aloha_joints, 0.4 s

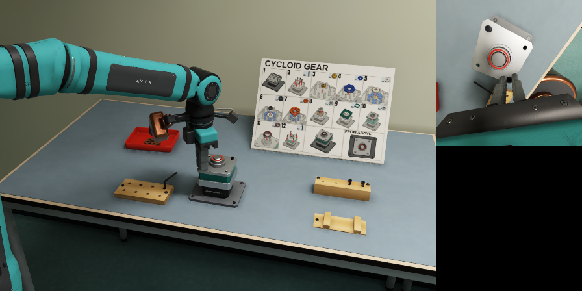R joints 38 0 112 0 68 -160, 512 -354 110, 0 0 -100, -85 -53 0, 13. Camera -499 -557 749, 86 14 -49, 15 -99 -1
[0.666, -0.004, 1.947, 0.003, 1.195, -2.796, 0.12]

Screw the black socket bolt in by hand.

[0.666, -0.003, 1.945, 0.003, 1.198, -2.918, 0.00]
